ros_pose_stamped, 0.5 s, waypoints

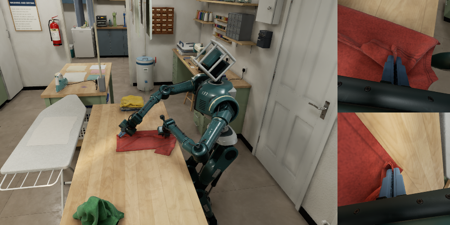R 673 -33 909, 54 -36 -76, 70 -30 65, 2. L 376 16 913, 5 -64 -77, -100 -7 0, 3. Base. Camera 611 1366 1790, -17 -87 -46, -98 18 2
right_pose: {position: {x: 0.6734, y: -0.0326, z: 0.9086}, orientation: {x: 0.794, y: 0.499, z: 0.142, w: 0.317}}
right_gripper: {position: 0.0024}
left_pose: {position: {x: 0.3760, y: 0.0156, z: 0.9130}, orientation: {x: 0.689, y: -0.641, z: 0.249, w: 0.231}}
left_gripper: {position: 0.0033}
base: {forward: 0.0000, left: 0.0000, turn_left: 0.000}

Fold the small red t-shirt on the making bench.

right_pose: {position: {x: 0.6742, y: -0.0321, z: 0.9080}, orientation: {x: 0.793, y: 0.499, z: 0.144, w: 0.317}}
right_gripper: {position: 0.0000}
left_pose: {position: {x: 0.3744, y: 0.0179, z: 0.9090}, orientation: {x: 0.689, y: -0.640, z: 0.248, w: 0.231}}
left_gripper: {position: 0.0014}
base: {forward: -0.0002, left: 0.0001, turn_left: 0.000}
